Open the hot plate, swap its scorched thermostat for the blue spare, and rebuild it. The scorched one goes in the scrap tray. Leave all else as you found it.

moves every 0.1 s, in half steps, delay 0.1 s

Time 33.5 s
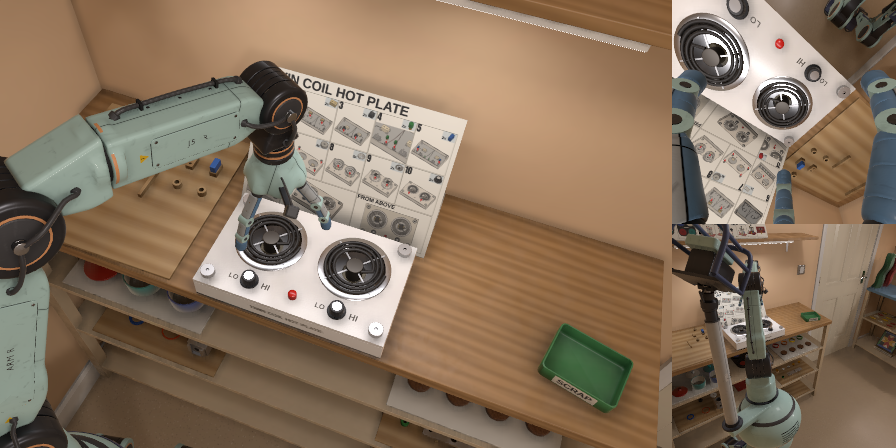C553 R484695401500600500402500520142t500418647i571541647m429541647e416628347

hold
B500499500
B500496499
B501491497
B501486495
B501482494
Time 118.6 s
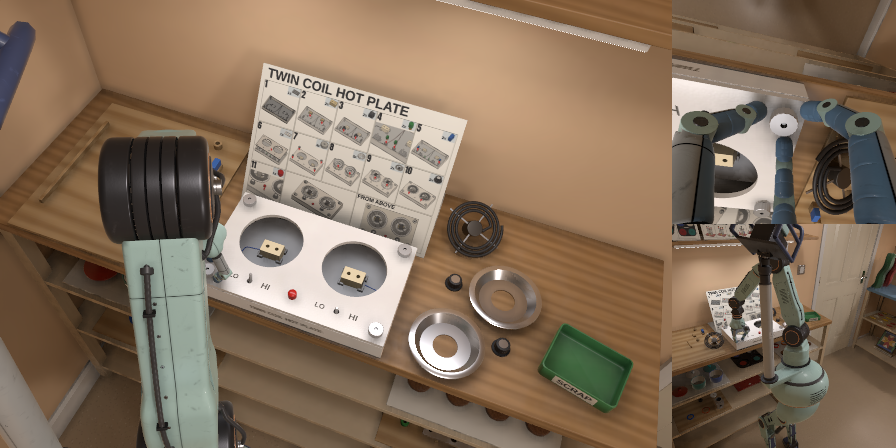C553 R450738401500600500429500571037t500473646i522513646m478513646e462610344

R500500500500614500500
R500500500500614500500
R500500500501614502500
R500500500501614502500
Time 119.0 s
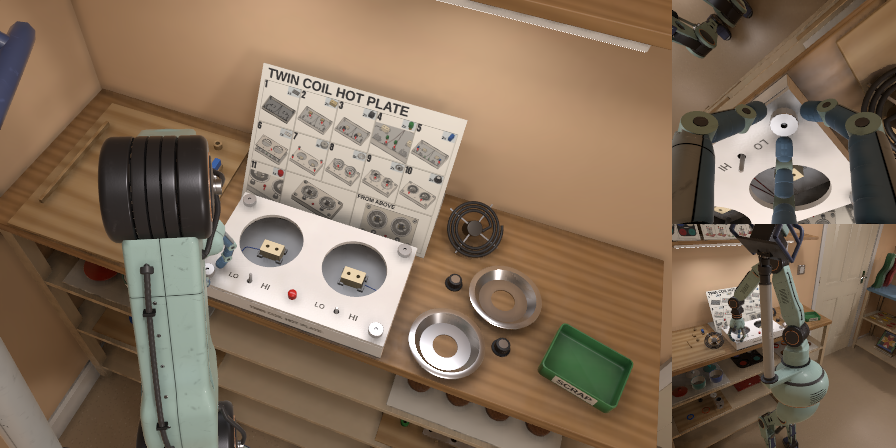C553 R450738401500600500509500600037t500473646i522513646m478513646e462610344

R500500500500614500500
R500500500500616500500
R500500500501614502500
R500500500501614502500
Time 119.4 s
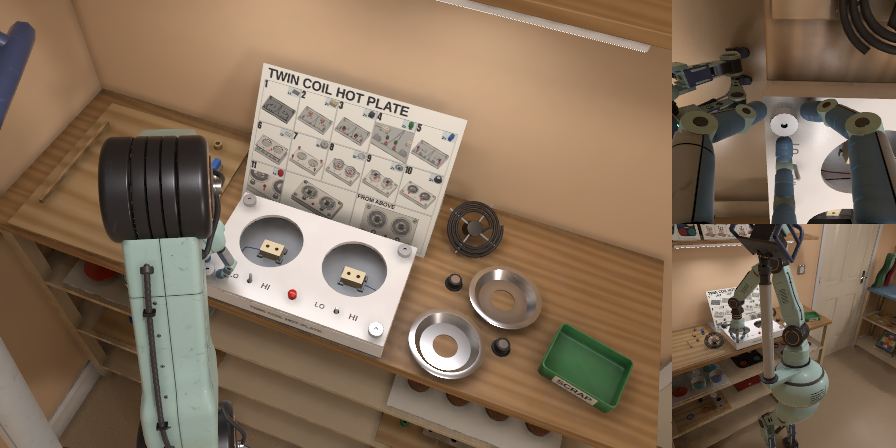C553 R450738401500600500582500558037t500473646i522513646m478513646e462610344

R500500500500614500500
R500500500498614501500
R500500500500614500500
R500500500500614500500
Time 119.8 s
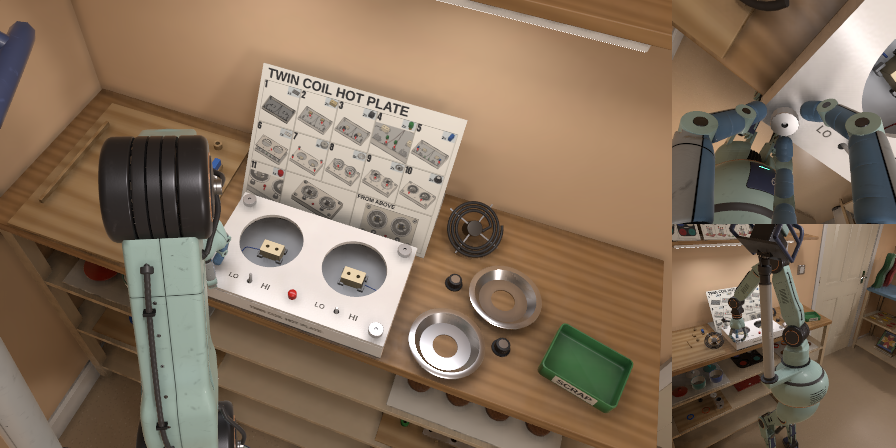C553 R450738401500600500597500475037t500473646i522513646m478513646e462610344

R500500500501614502500
R500500500500606500500
R500500500500564500500
R500500500500522500500
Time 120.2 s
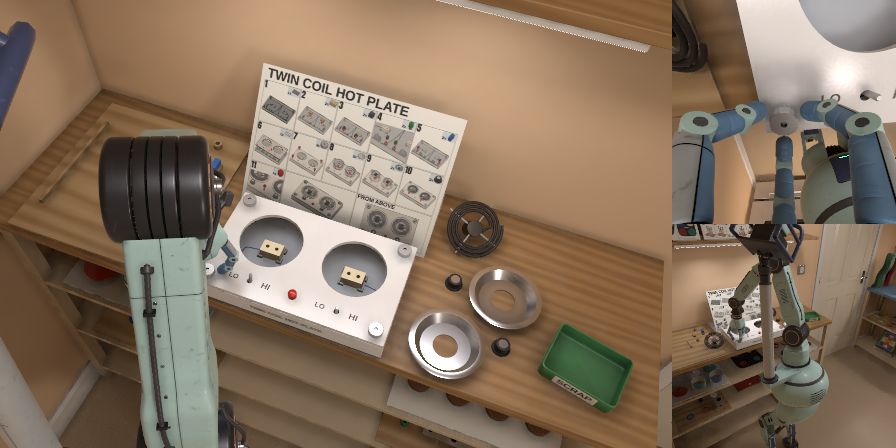C553 R450738401500600500550500414037t500473646i522513646m478513646e462610344

R500500500500504500500
R500500500
Rt500505500i495497500m504498500
R500500500500496500500t500511500i490494500m509494500
R500500500500492500500t500511500i490494500
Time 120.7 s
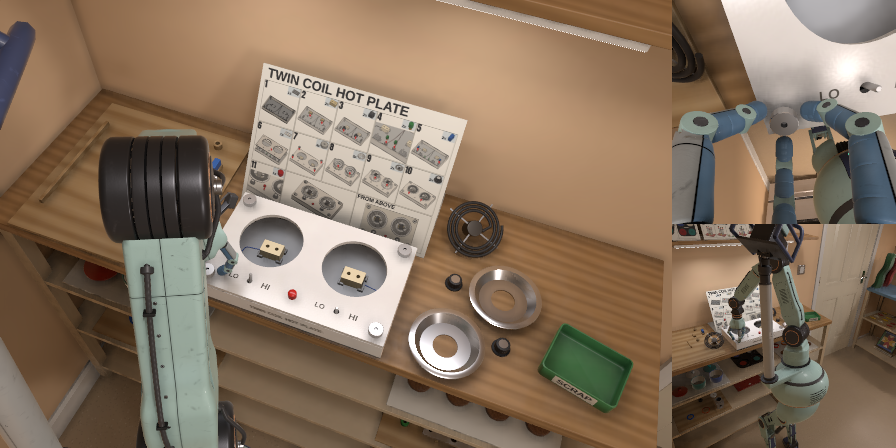C553 R450738401500600500546500411035t500474646i522513647m478513646e462610344

R500500500500488500500t500501500i498499499m501499500
R500500500500476500500t500503497i493496495m505497496
R500500500500440500500t500508495i487492492m512494493
R500500500500404500500t500512494i484490491m515493492
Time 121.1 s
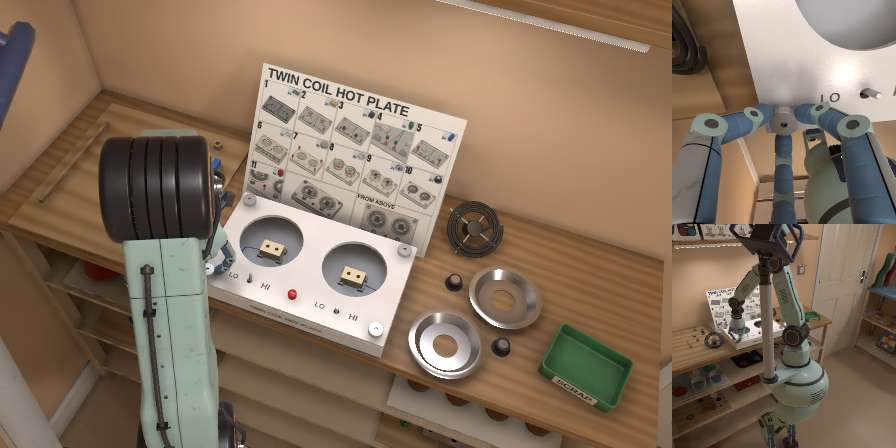C553 R450738401500600500556500417025t500480647i517511647m482509646e462610344

R498498501500388500500t500512494i484489491m516493492
R498498501500384500500t500513494i483488490m517492491
R500498500502384499500t500513494i483488489m518491490
R500498500502386499500
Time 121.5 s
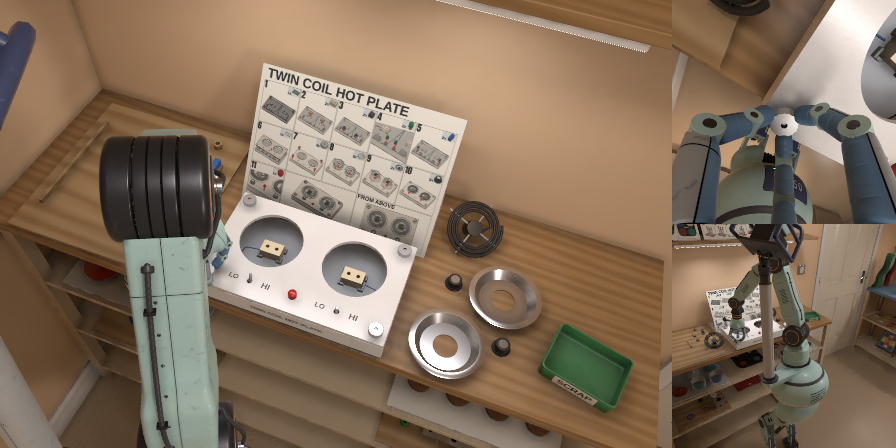C553 R450738401500600500598500481022t500481645i516510646m483509645e462610344

R500498500500386500500
R500498500500384500500
R500498500500384500500
R500498500499382498500
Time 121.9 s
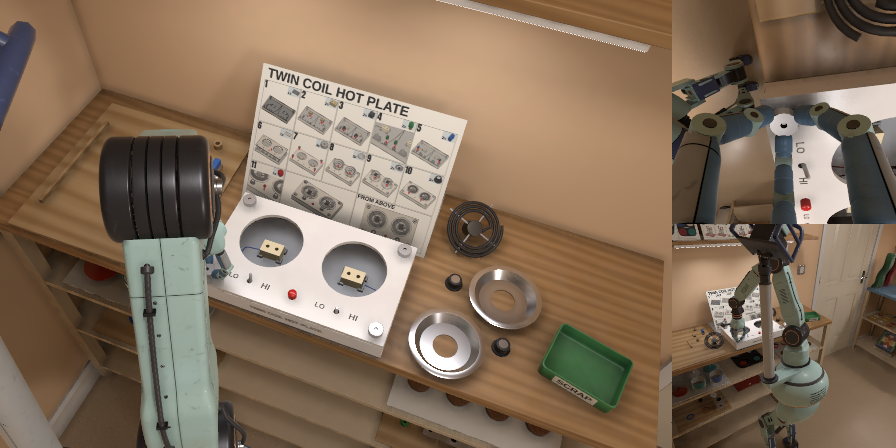C553 R450738401500600500578500563022t500481645i516510646m484509645e462610344

R500498500499384498500
R499498498500384500500
R499498498500384500500
R500498500500384500500
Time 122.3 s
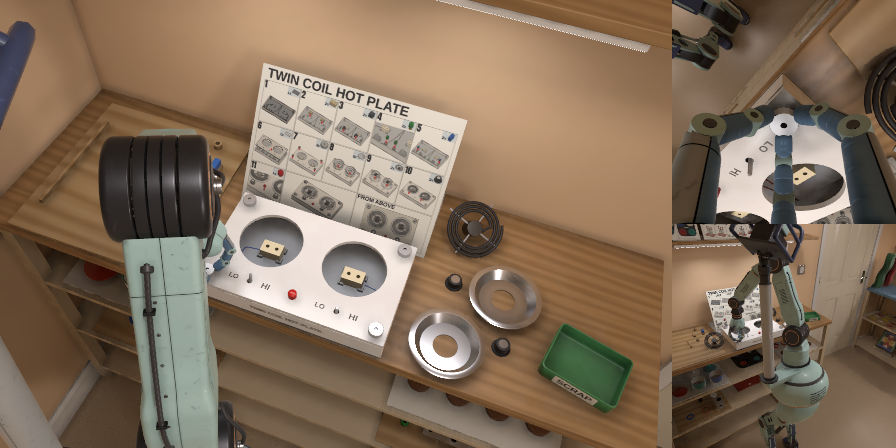C553 R450738401500600500501500600022t500481645i516510646m484509645e462610344

R500498500500384500500
R500498500500384500500
R500498500502384499500
R500498500502384499500
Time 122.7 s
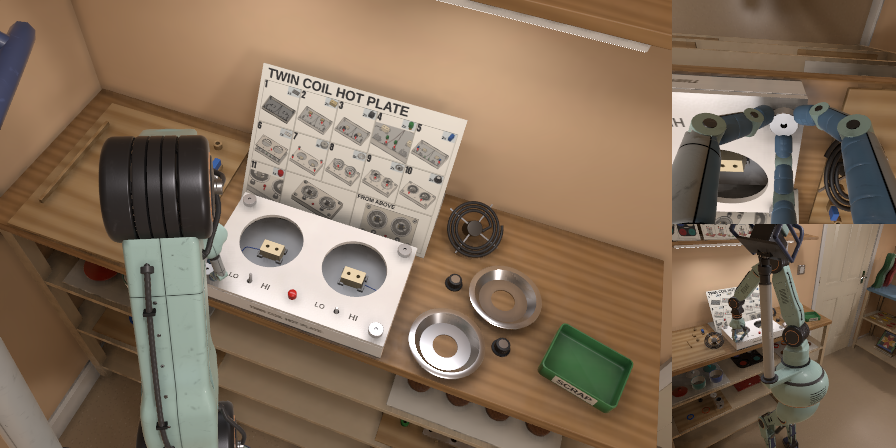C553 R450738401500600500424500565022t500481645i516509646m484509645e462610344

R500498500500384500500
R500498500499384498500
R500498500500384497500i483487489m518492490
R500498500502384499500
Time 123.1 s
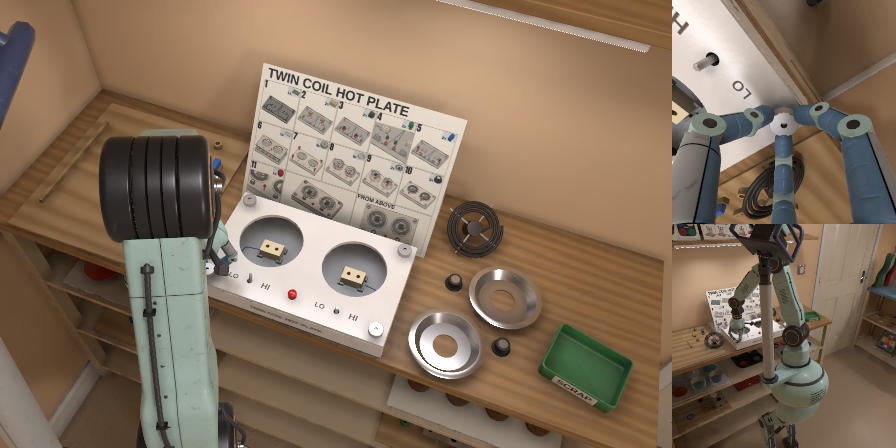C553 R450738401500600500401500483022t500481645i516509646m484509645e462610344

R500498500500384500500
R500498500500384500500
R500498500500386500500
R500498500500392500500
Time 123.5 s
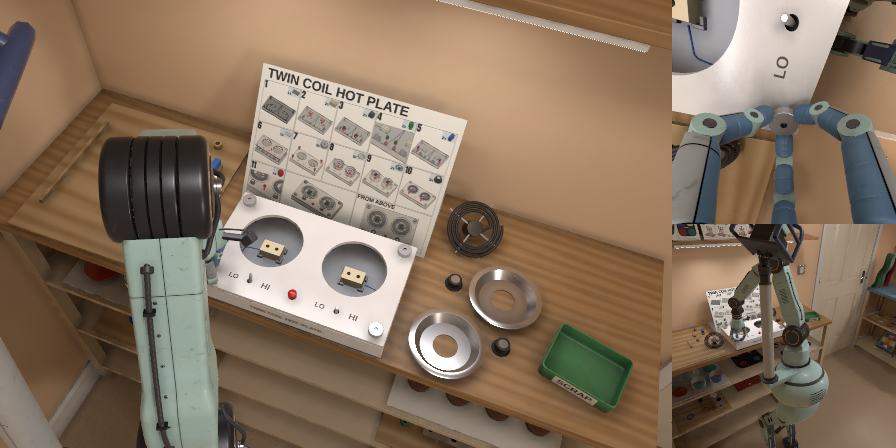C553 R450738401500600500450500413022t500481645i517509646m484509645e462610344

R500498500500434500500
R500498500500476500500
hold
hold
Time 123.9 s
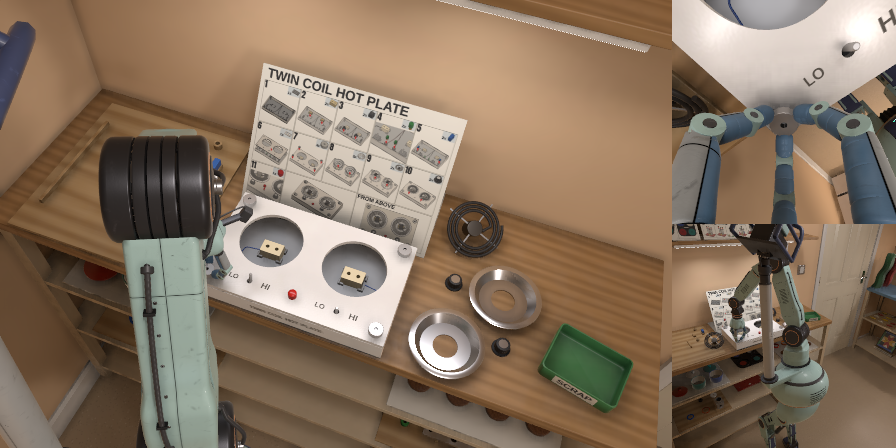C553 R450738401500600500500500400022t500481645i517509646m484510645e462610344

R500498500500506500500t500510495i486491492m513493493
R500498500500512500500t500503499i495497498m504498498
R500498500500520500500t500499500i501501500m499500500
R500498500500532500500t500497500i502502500m497501500
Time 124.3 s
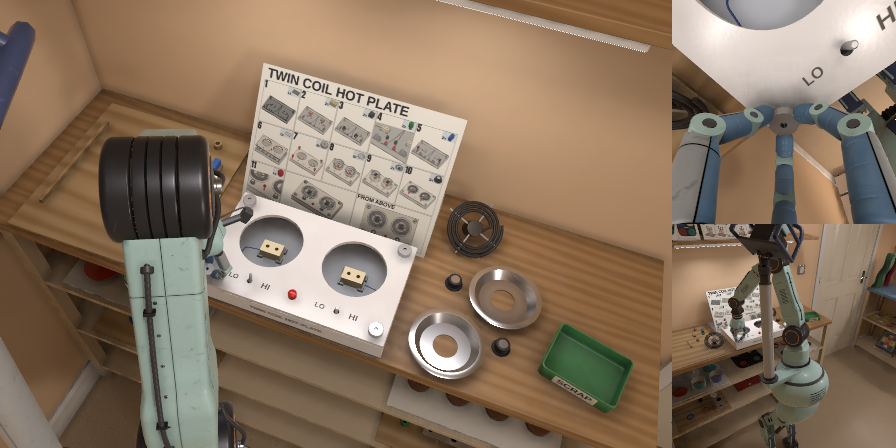C553 R450738401500600500496500400023t500481646i517508646m484510645e462610344

R500500500500566500500t500496500i503502500m496502500
R500500500500598500500
R500500500500612500500m498501500
R500500500500614500500t500499500i502502500m498501500
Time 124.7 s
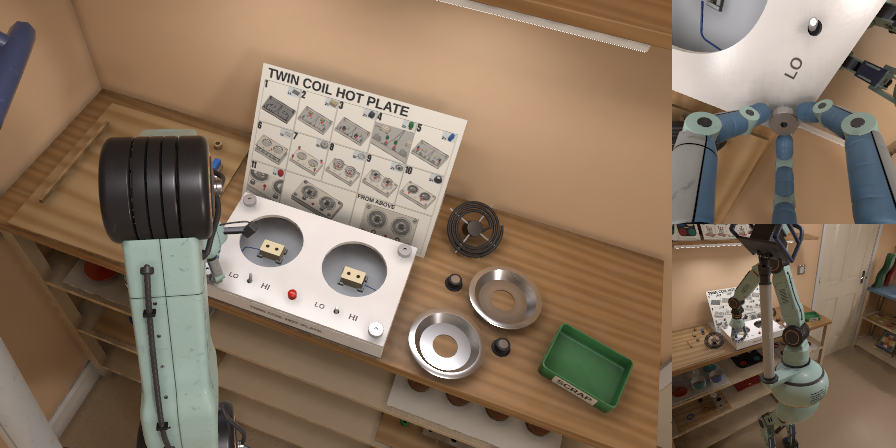C553 R450737401500600500451500413030t500476646i520510646m481512645e462610344

R500500500500614500500t500498501i502502500m498501501
R500500500500614500500m498501501
R500500500500616500500m498501501
R500500500501616502500t500499500
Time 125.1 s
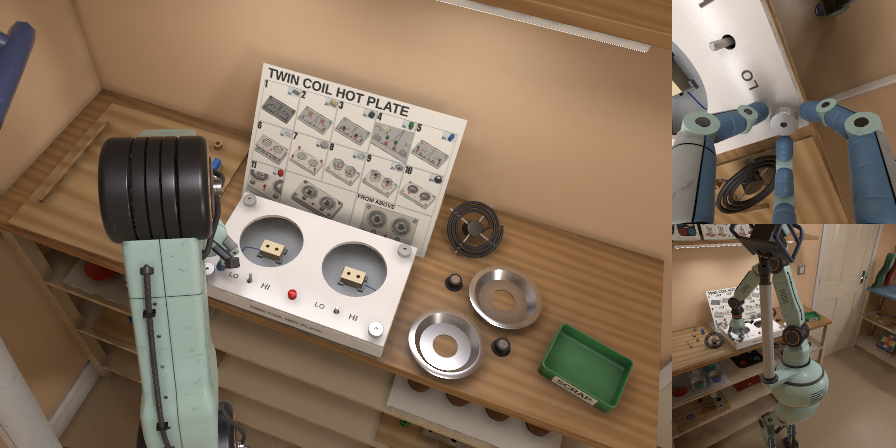C553 R450737401501600500402501481035t500475647i522512646m479513646e462610344

R500500500500614503500i500501500
R500500500498614501500
R500500500500614500500
R500500500500614500500
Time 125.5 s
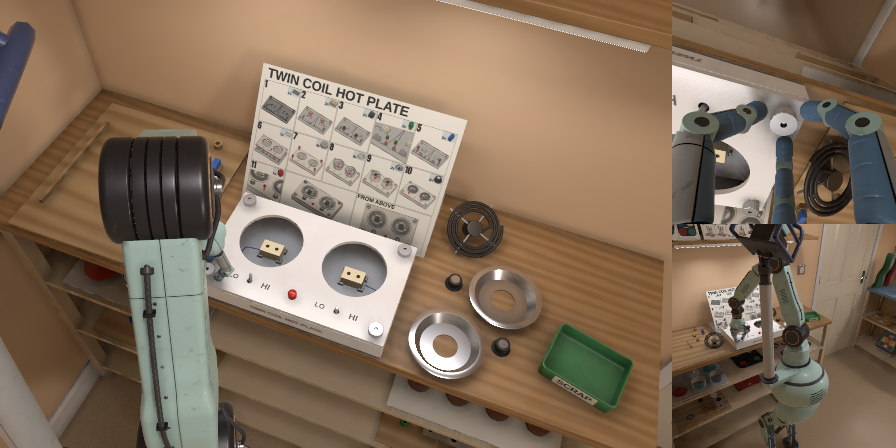C553 R450737401500600500422500563037t500474647i522513646m478513647e462610344

R500500500501614502500
R500500500501614502500
R500500500498614501500
R500500500498612501500
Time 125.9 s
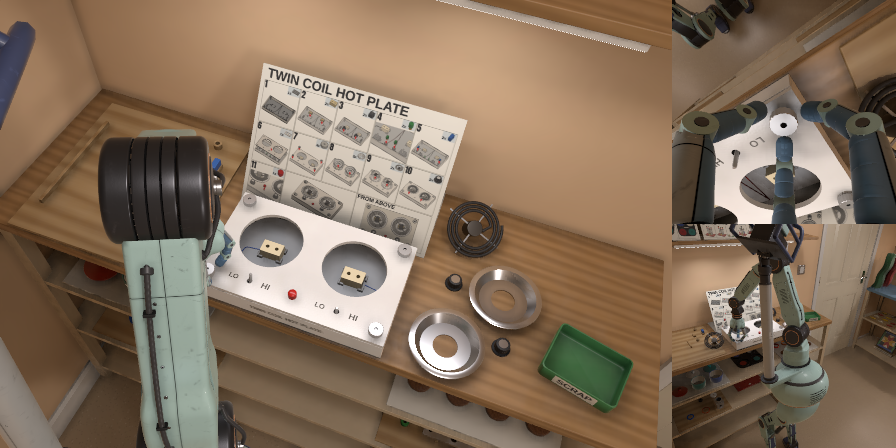C553 R450737401500600500498500600037t500474647i522513646m478513647e462610343

R500500500500614500500
R500500500500616500500
R500500500500614500500
R500500500500614500500
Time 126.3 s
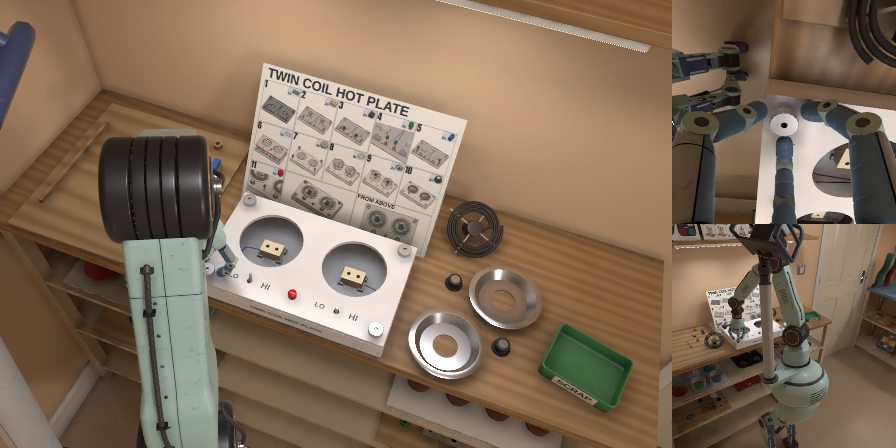C553 R450737401500600500575500567037t500474647i522513646m478513647e462610344

R500500500501614502500
R500500500501616502500
R500500500500614500500
R500500500500612500500
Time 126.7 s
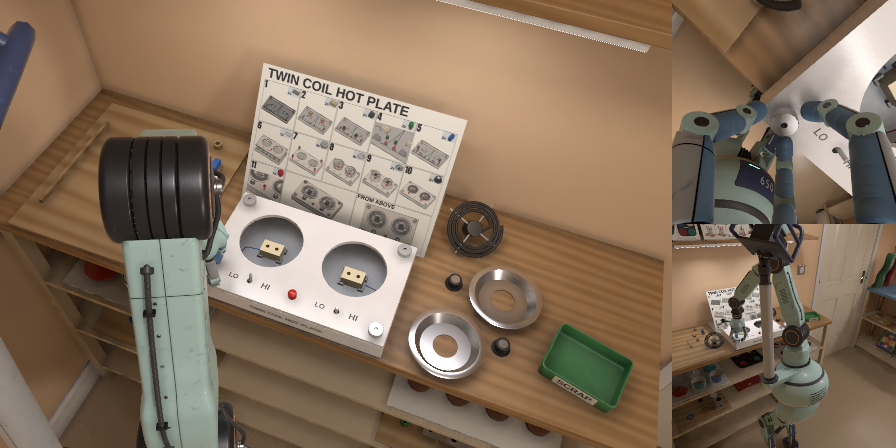C553 R450737401500600500599500485037t500474647i522513646m478513647e462610344

R500500500500614500500
R500500500500606500500
R500500500500566500500
R500500500500524500500
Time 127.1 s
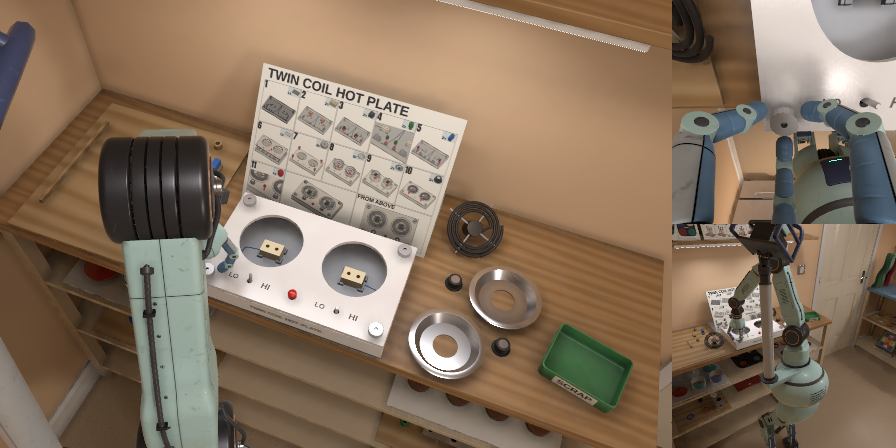C553 R450737401500600500555500417037t500474647i522513646m478513647e462610344

hold
hold
R500500500500496500500t500506500i495497500m505497500
R500500500500492500500t500512500i490494500m510494500
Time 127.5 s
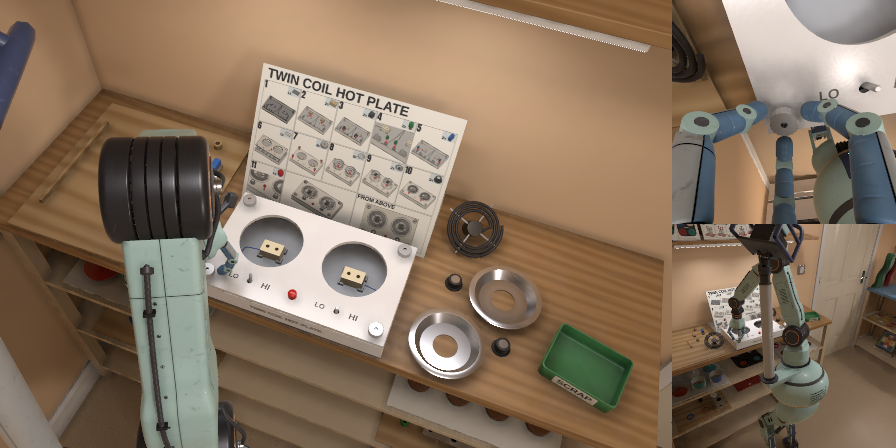C553 R450737401500600500546500411037t500474647i522513646m478513647e462610344

R500500500500486500500t500512500i490494500m510494500
R499500498500476500500t500503499i497498499m504497499
R499500498500442500500t500507496i491494494m510494494
R502502499500404500500t500513492i483489489m517490489
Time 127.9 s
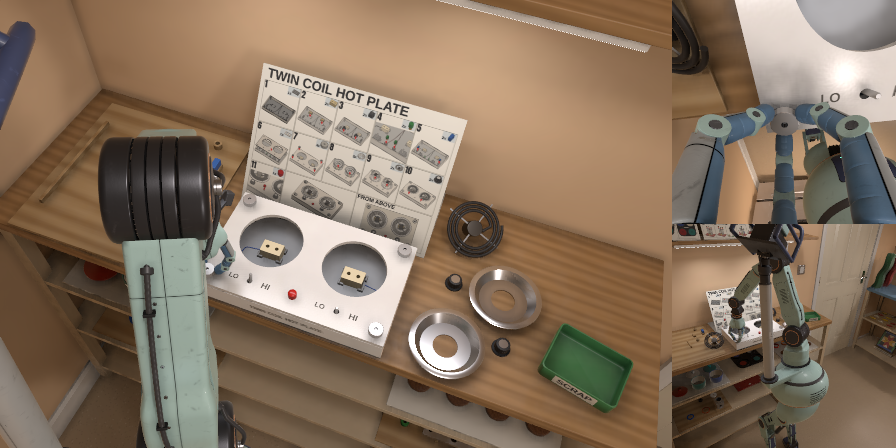C553 R450737401500600500556500417024t500481648i517511648m483510648e462610343

R500500500500388500500t500516492i480488488m519489488
R500498500500386500500t500515492i482489489m519490489
R500498500500384500500m518490489
R500498500500384500500
